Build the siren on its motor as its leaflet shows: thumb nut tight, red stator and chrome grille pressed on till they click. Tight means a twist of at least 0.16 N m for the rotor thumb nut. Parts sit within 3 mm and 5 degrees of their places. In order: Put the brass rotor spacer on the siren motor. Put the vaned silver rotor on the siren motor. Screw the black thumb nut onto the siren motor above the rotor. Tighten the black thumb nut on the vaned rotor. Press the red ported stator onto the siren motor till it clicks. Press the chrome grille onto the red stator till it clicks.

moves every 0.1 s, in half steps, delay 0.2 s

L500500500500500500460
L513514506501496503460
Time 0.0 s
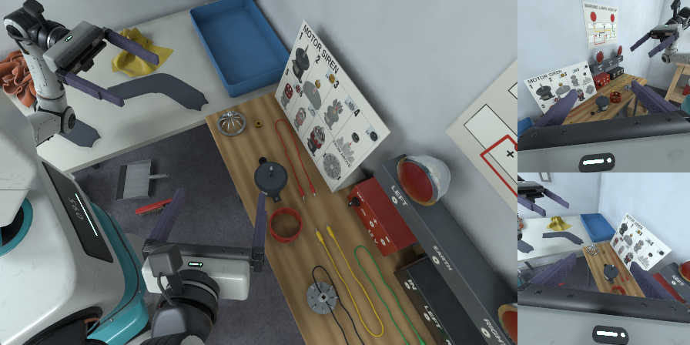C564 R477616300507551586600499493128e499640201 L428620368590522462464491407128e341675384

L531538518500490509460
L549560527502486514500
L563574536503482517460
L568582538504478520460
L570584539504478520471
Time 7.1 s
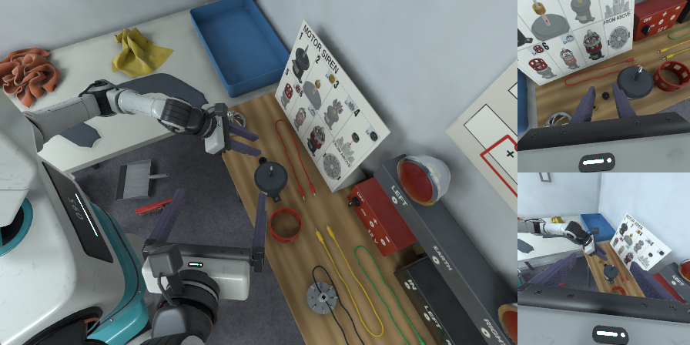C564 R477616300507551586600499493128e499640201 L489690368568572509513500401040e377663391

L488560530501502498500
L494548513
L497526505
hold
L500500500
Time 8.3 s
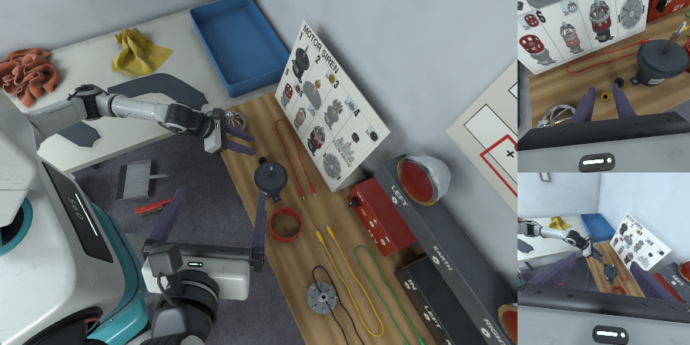C564 R477616300507551586600499493128e499640201 L486707376570571507510500401040e367668391

L500522500
hold
hold
hold
L500500500500500500460
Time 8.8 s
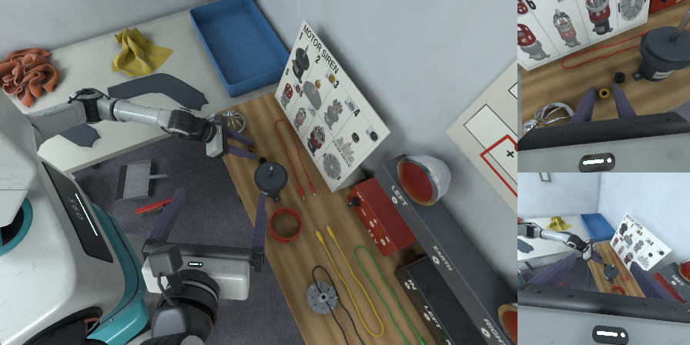C564 R477616300507551586600499493128e499640201 L486712376570571507510500401040e367670390

hold
hold
hold
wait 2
L501484498
L503456495
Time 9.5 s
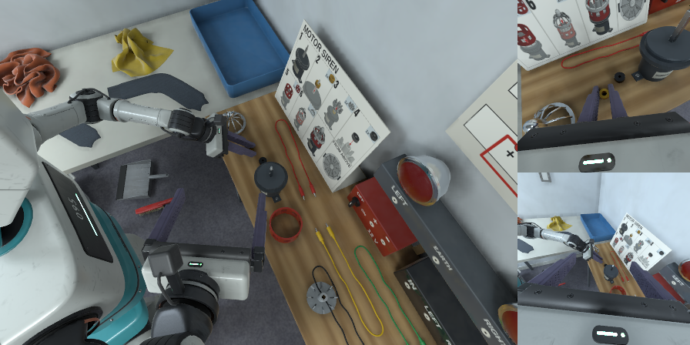C564 R477616300507551586600499493128e499640201 L486712376570571507510500401021e367670390

L508430484
L518416469
L523408458
L525406454
L525408450
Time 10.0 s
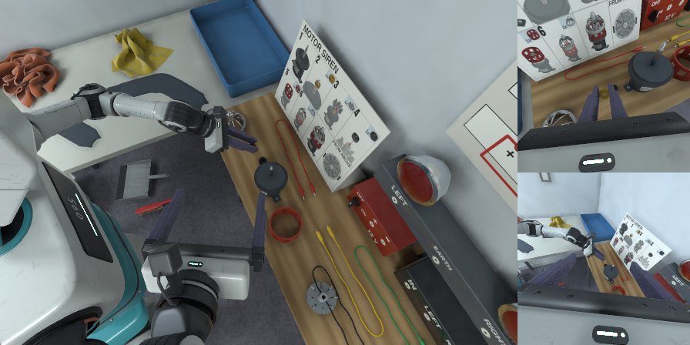C564 R477616300507551586600499493128e499640201 L490693370570571507510500401021e375665391

L526410448
L531424442
L538450428
L538480428500502500500
L532506440
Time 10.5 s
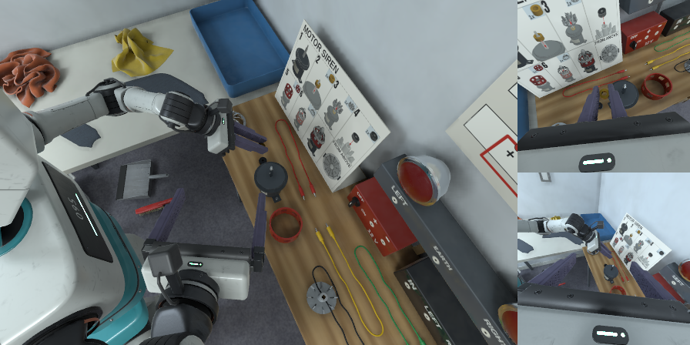C564 R477616300507551586600499493128e499640201 L498672353569572507510500401021e395658386

L519514462
L508510484
L502502496
hold
hold
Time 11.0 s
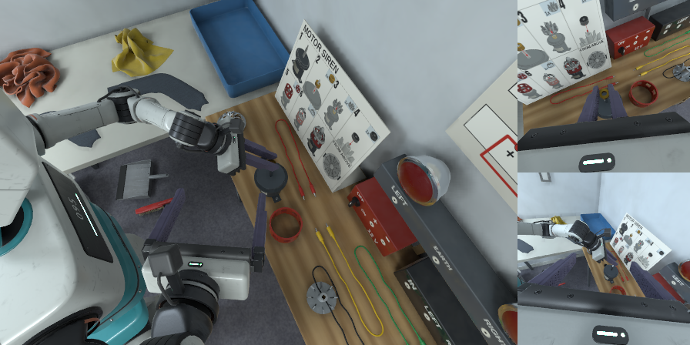C564 R477616300507551586600499493128e499640201 L502673345570571507509500400021e402658381

L500512500
L500524500
L499528502
L500530500
L500532500
L500534500
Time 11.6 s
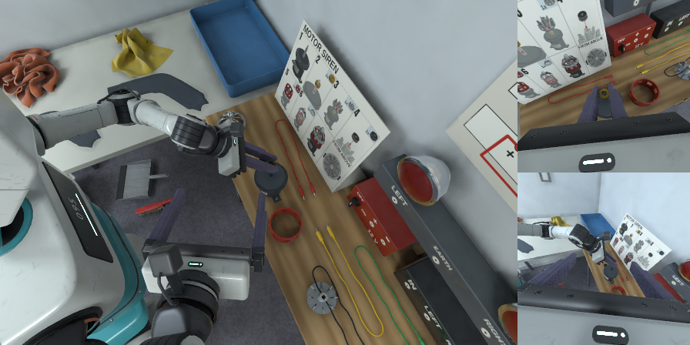C564 R477616300507551586600499493128e499640201 L502678345570571507509500400021e400661381

L500538500
L499540502
L499534502
L500524500
L501514498
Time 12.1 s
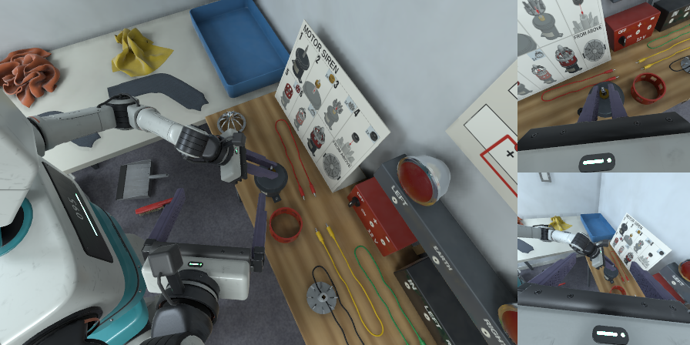C564 R477616300507551586600499493128e499640201 L502688345570571507509500400021e396665380

hold
hold
hold
R530512495497510501460 L500500500500500500515
R562524488496518504460
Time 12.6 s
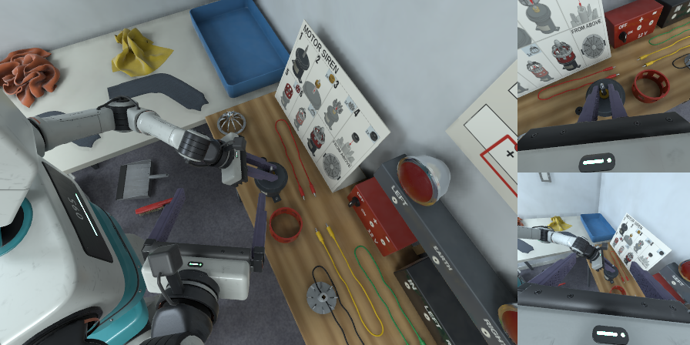C564 R477616300507551586600499493128e499640201 L502691345570571507509500400021e396666380

R585536482496524504460
R596546478494526504460
R597556475493528505460
R592564472493530505460e469540473 L500496500
R583572468493532505466e466546479 L500474500
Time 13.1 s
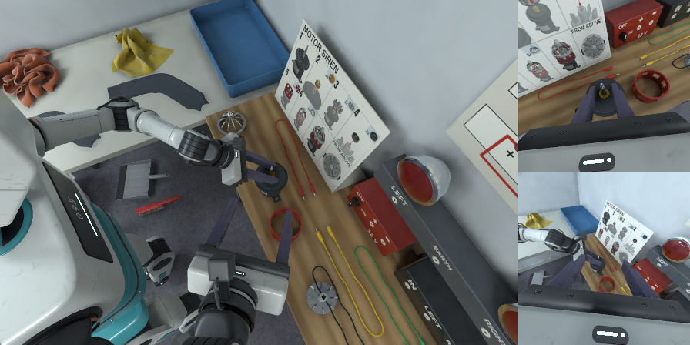C564 R499627295522555580596502472074e492646192 L502691345570571507509500400036e396666380

R574580463491534504500e464544478 L500448500
R565588459488544505500e468534479 L500430504
R558594455487552507500e473524482 L501424512
R549596455489548508500 L501440516
R543598454489542508500 L503464517
